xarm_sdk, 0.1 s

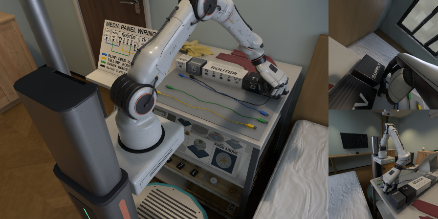R 667 -289 30, 0 0 -100, -3 -100 0, 0, tips 24 51 154, 26 81 156, 9 64 89, -14 61 80, -31 59 73. Base. Camera -373 -469 797, 59 48 -65, 58 -81 -8
arm.set_servo_cartesian([666.6, -289.2, 30.2, -179.8, 0.1, -1.8])
arm.set_gripper_position(0)
arm.move_thumb(23.6, 51.5, 154.3)
arm.move_index(26.1, 81.3, 156.3)
arm.move_middle(9.4, 63.9, 88.8)
arm.move_ring(-14.2, 60.8, 79.6)
arm.move_little(-31.2, 59.3, 72.5)
base.move(0.0, 0.0, 0.0)

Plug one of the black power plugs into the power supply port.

arm.set_servo_cartesian([670.4, -288.4, 30.7, -179.8, 0.1, -1.7])
arm.move_thumb(27.5, 59.5, 150.3)
arm.move_index(27.7, 73.8, 153.1)
arm.move_middle(9.3, 64.0, 88.7)
arm.move_ring(-14.5, 60.6, 79.9)
arm.move_little(-30.6, 58.8, 73.1)
base.move(0.1, 0.0, 0.0)
